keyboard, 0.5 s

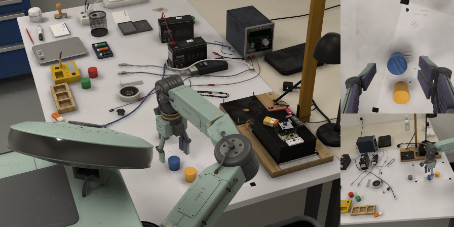R -36 1113 1338, 0 100 0, 82 0 57, 73. Camera 1174, -2 58 81, 100 4 0

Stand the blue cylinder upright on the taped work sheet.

> d2 f33 s4 x2
